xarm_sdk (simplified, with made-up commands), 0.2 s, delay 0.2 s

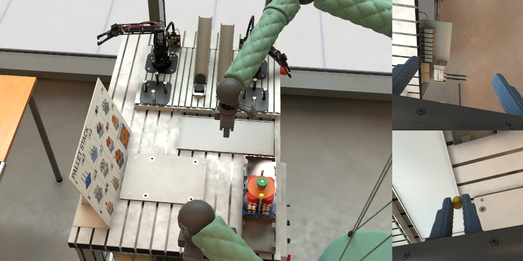R 710 -90 107, 1 0 -100, -10 99 0, 15. L 698 482 277, 0 0 -100, 0 100 0, 110. Base. Camera 566 1105 1601, 13 -61 -78, -98 -20 0
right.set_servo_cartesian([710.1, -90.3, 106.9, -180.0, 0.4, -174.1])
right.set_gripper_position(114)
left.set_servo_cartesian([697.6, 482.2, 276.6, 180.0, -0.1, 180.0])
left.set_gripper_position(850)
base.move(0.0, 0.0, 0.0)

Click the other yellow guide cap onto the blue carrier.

right.set_servo_cartesian([639.7, -21.4, 132.6, -180.1, 0.2, -174.1])
right.set_gripper_position(0)
left.set_servo_cartesian([697.6, 482.4, 276.5, 180.0, -0.1, 180.0])
